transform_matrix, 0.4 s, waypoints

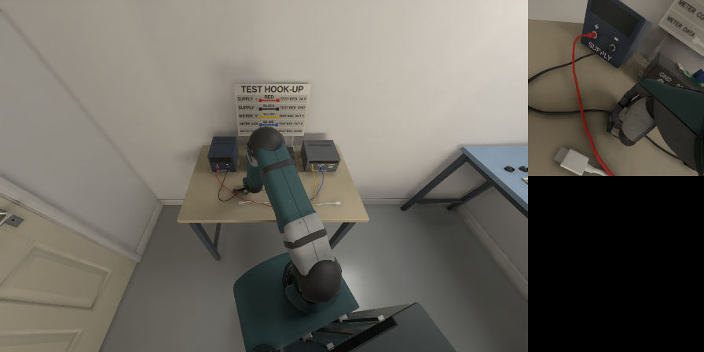R 614 51 -2, 5 22 -97, 97 -25 0, 0, tips 18 40 107, 19 52 108, 7 45 63. Base. Head -20 50. Camera 13 147 840, 61 -22 -76, -34 -94 0
matrix: 0.240 0.969 0.055 0.614 0.944 -0.247 0.220 0.051 0.227 -0.001 -0.974 -0.002; gripper: 0.000; thumb: 0.018 0.040 0.107; index: 0.019 0.052 0.108; middle: 0.007 0.045 0.063
base: 0.000 0.000 0.000
head: -0.348 0.866

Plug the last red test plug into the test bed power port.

matrix: 0.240 0.969 0.056 0.614 0.943 -0.246 0.222 0.051 0.229 -0.001 -0.973 -0.002; gripper: 0.004; thumb: 0.018 0.031 0.107; index: 0.018 0.063 0.107; middle: 0.007 0.044 0.072
